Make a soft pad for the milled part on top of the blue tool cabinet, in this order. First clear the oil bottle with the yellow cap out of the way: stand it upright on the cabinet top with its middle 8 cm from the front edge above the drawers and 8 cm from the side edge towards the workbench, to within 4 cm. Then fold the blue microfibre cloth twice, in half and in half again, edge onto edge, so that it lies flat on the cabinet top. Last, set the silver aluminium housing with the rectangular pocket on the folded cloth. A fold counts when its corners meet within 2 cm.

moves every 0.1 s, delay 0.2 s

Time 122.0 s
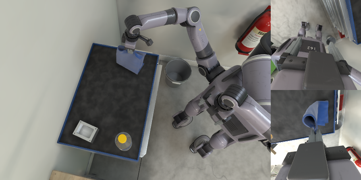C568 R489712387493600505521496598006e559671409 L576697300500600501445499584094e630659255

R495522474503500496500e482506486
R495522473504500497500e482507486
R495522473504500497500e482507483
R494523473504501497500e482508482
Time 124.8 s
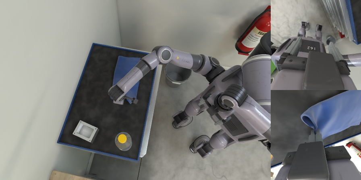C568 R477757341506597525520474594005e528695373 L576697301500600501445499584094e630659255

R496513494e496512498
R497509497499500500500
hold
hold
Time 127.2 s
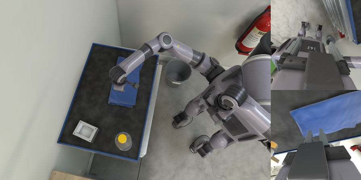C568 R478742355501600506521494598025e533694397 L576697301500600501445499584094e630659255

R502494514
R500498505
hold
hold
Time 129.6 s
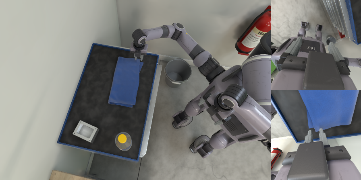C568 R501756407500600501402500521025e560730437 L576697300500600501445499584094e630659255

R501522511
R500518506
R500515502
R500509500499500500497
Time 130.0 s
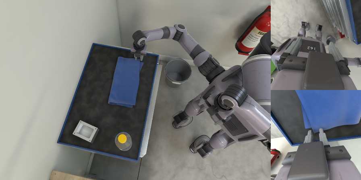C568 R502765411500600501402500521025e564734438 L576697300500600501445499584094e630659255

R500504500499500500496
R500504500500500499500
hold
R501503500500500499503
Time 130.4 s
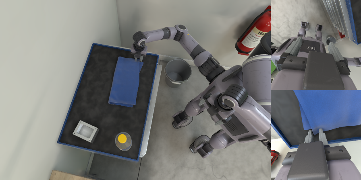C568 R502767411499600500402499521021e564735439 L576697300500600501445499584094e630659255

hold
hold
R501504500500500499490
R501504500500500499490
R501503500500500499476
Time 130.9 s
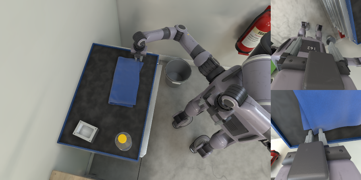C568 R502767411499600500402499521024e564735439 L576697300500600501445499584094e630659255

hold
hold
hold
hold
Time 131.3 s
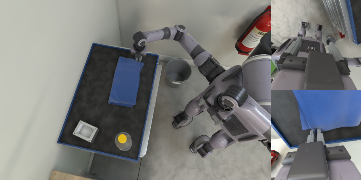C568 R502767411499600500402499521012e565735439 L576697300500600501445499584094e630659255

R501506501
hold
hold
R501497501
R501488500
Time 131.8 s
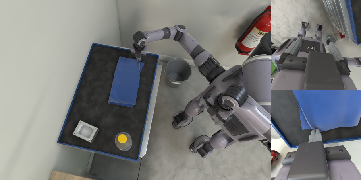C568 R502766411499600500402499521002e564735439 L576697300500600501445499584094e630659255

R501481498501500503500
R502478496502500508500
R503479494503500513500
R503482494503500515500
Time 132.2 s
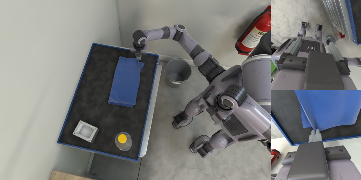C568 R502761411496600501402496521002e564735438 L576697300500600501445499584094e630659255

R502489496502500511500
hold
hold
hold
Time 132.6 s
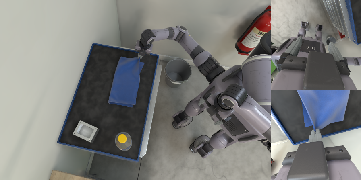C568 R503754409480598504404479520002e566738439 L576697300500600501445499584094e630659255

hold
hold
hold
R505503497502500509500
R509506494504500518500
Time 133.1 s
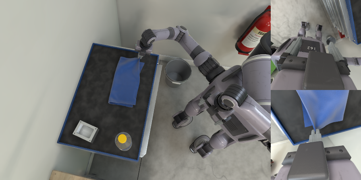C568 R503754409480598504404479520002e566738439 L576697300500600501445499584094e630659255

R509509495504500518500e528523505
R506513498502500513500e525517503
R504515499501500510500
R504515500501500509500
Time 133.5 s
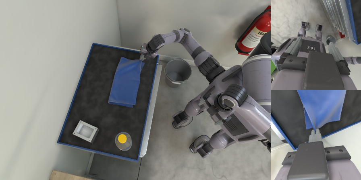C568 R506758407459591509411458519002e576746441 L576697300500600501445499584094e630659255

R503509500501500506500
hold
hold
hold
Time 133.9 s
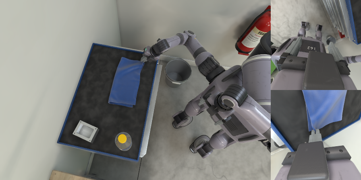C568 R507762407451587510415450518002e582751441 L576697300500600501445499584094e630659255

R503502500
R505503500
R504503500
hold
hold
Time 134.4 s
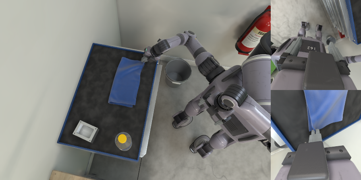C568 R509763407451587510415450518002e584752440 L576697300500600501445499584094e630659255

hold
R500500500500500500523
hold
hold
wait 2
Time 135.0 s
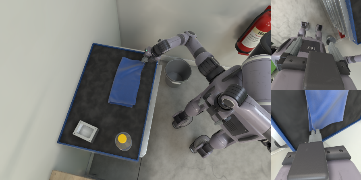C568 R509763407451587510415450518025e584752440 L576697300500600501445499584094e630659255

hold
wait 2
R499498503498500489504
R498495506496500477500
R497494506495500473500
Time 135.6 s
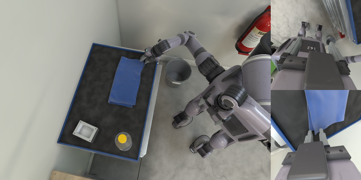C568 R509763407456589509413455519025e581750441 L576697300500600501445499584094e630659255

R498497505495500475500
R500504504496500479500
R500510503497500482500
R500515502498500489500
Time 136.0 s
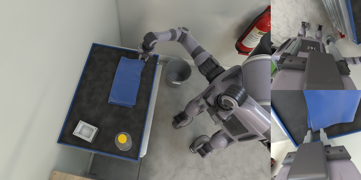C568 R508762409491600502403490521029e569740440 L576697300500600501445499584094e630659255

R500515501
R500510500
hold
hold
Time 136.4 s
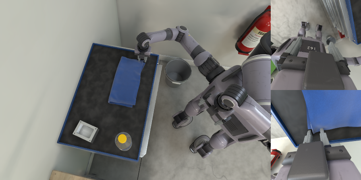C568 R508767410500600500402500521030e567739439 L576697300500600501445499584094e630659255

R500505500500500499471
hold
hold
hold
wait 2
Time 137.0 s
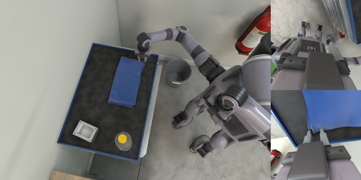C568 R508767410500600500402500521012e567739439 L576697300500600501445499584094e630659255

hold
hold
R499495500502500506500
R498484499503500512500
R495476498503500513500
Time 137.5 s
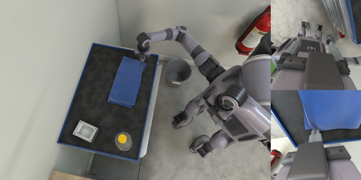C568 R508766410497600501402497521002e568739439 L576697300500600501445499584094e630659255

R494473497502500509500
R492472496501500505500
R490472495
R488473495
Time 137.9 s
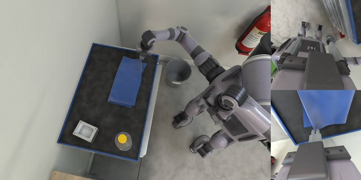C568 R505755408484599504404483520002e566738439 L576697300500600501445499584094e630659255

R488475495
R488478496
R489481496
R493489497
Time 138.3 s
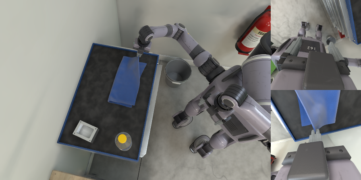C568 R500744407484599504404483520002e560729437 L576697300500600501445499584094e630659255

hold
R500500500
hold
hold
hold
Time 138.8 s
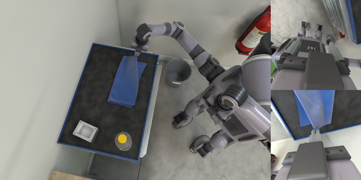C568 R498742406483599504404483520002e559726436 L576697300500600501445499584094e630659255

R507508501501500504500
R514515502501500507500
R517519502501500508500
R515519501501500508500
R513519501502500508500
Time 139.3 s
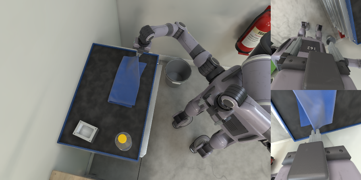C568 R502746406477597505405476520002e565731440 L576697300500600501445499584094e630659255

R512518501502500508500
R511517501501500508500
R509517501501500507500
R507515501501500506500
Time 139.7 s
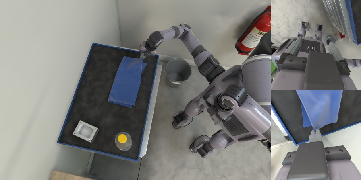C568 R508753407466594508408465519002e576739442 L576697300500600501445499584094e630659255

R506514501501500506500
R506514500501500505500e517514500
R505513500501500505500e514516498
R503508500e509512498
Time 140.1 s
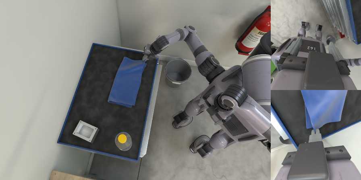C568 R511760407457590509412456519002e584744443 L576697300500600501445499584094e630659255

hold
hold
hold
R503501500
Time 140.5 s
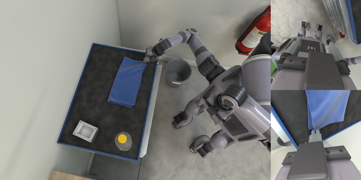C568 R512763407454588510413453519002e586747442 L576697301500600501445499584094e630659255

R506502499
R505502499
hold
hold
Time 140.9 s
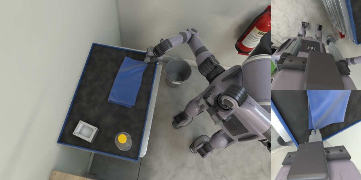C568 R513763407454588510413453518002e587748442 L576697300500600501445499584094e630659255

hold
R500500500500500500523
hold
hold
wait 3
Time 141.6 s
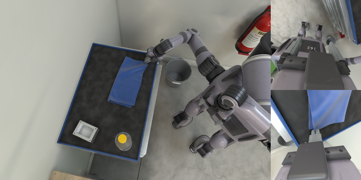C568 R513763407455589510413454518020e587748442 L576697300500600501445499584094e630659255

hold
hold
R506489499
R510479495
R506480485500500498500
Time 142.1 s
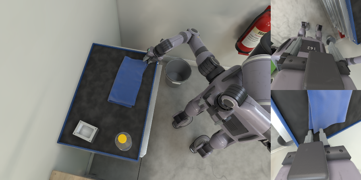C568 R514762407455589510413454519025e587748442 L576697301500600501445499584094e630659255

R498488473500500496500
R489495460499500493500
R484498451498500491500
R482499446498500490500
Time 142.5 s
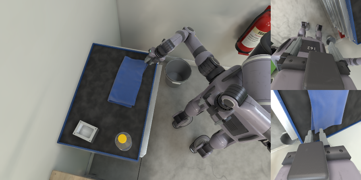C568 R514756396459591509411458519025e574740441 L576697301500600501445499584094e630659255

R482500445498500491500
R482500444498500491500
R482500445497500490500e459452464
R482499445497500490500e464451458
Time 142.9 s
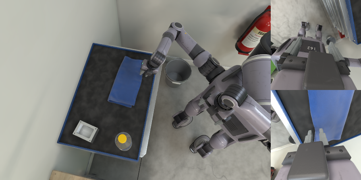C568 R506756373472596507406472520025e552721432 L576697301500600501445499584094e630659255

R481498446497501491500
R481499444497500491500
R481500445497500491500e476468444
R482500446497500491500e482472443
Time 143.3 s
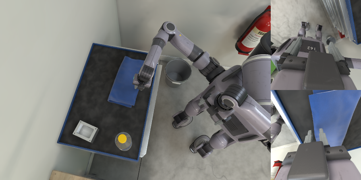C568 R498755350486599504403486521025e537703412 L576697300500600501445499584094e630659255

R483499449497500492500e486480444
R486499459498499494500
R490499471498499496500
R494500484498500498500
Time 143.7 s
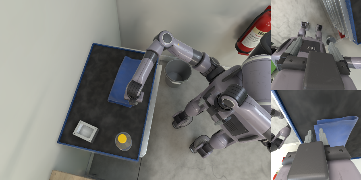C568 R491755329498600502402498521025e531694389 L576697300500600501445499584094e630659255

hold
hold
hold
hold
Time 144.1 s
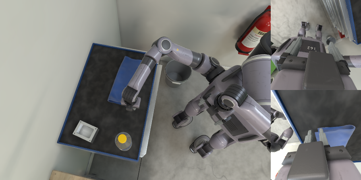C568 R490755325500600500402500521025e530694385 L576697300500600501445499584094e630659255

R503510512501500505500
R506520523502500509500
R507524526502500510500
R505521520502500509500
